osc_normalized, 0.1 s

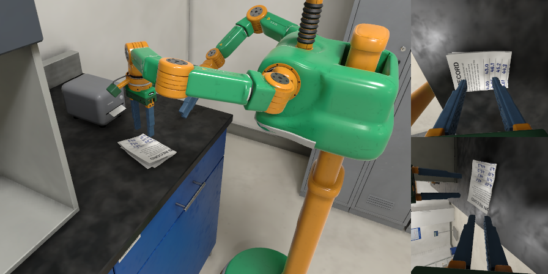R 368 52 88, 5 86 -50, -4 -50 -86, 15. L 424 190 87, 0 -1 -100, 98 -22 0, 45. Camera -62 835 610, 34 -75 -57, -90 -44 4

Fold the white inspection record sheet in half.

[0.000, 0.000, 0.000, 0.000, 0.000, 0.000, 0.62, 0.000, 0.000, 0.000, 0.000, 0.000, 0.000, -0.12]
